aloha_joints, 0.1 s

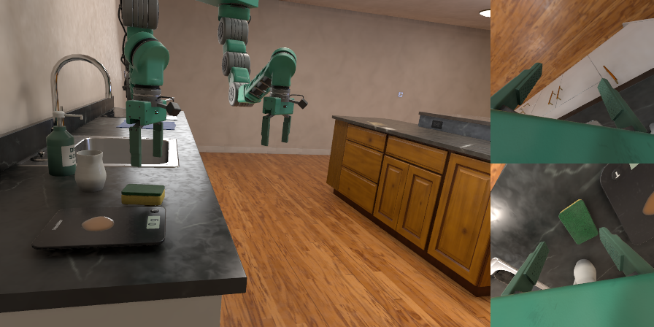R joints 30 -14 51 73 124 143 65, 392 -461 1019, -1 1 -100, 47 -88 -1, 94. L joints -29 27 1 85 118 150 147, 475 -33 1038, 0 0 -100, 0 -100 0, 104. Torso joints 448. Base. Camera 1072 -903 1219, -62 75 -25, 76 65 7
[-0.514, 0.480, 0.023, 1.481, 2.060, 2.621, 2.574, 1.00, 0.524, -0.250, 0.893, 1.278, 2.160, 2.500, 1.143, 0.90, 0.448, 0.000, 0.000, 0.000]

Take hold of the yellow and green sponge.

[-0.514, 0.481, 0.022, 1.480, 2.060, 2.621, 2.574, 1.00, 0.540, -0.213, 0.841, 1.251, 2.238, 2.393, 1.040, 0.90, 0.448, 0.000, 0.000, 0.000]
